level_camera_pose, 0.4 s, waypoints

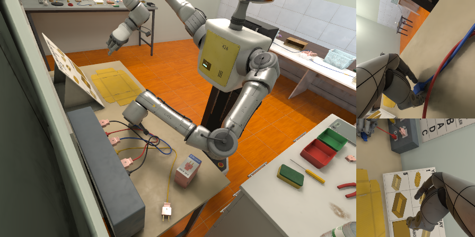R -280 433 942, -52 83 20, -34 1 -94, 30, tips 13 19 134, 16 83 135, 7 47 80, -11 43 71. L -132 668 667, -45 86 22, -45 0 -89, 18, tips 14 -26 135, 16 -75 136, 7 -47 80, -11 -43 71. Base. Camera 686, 10 67 73, 99 -14 0
R430608486448583520466501406030t500500500i500500500m500500500r500500500 L467667417455586522455500411018t500500500i500500500m500500500r500500500 B500500500

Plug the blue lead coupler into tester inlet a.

Rr500501500 L468667417455586522455500411017t500497500i500503500
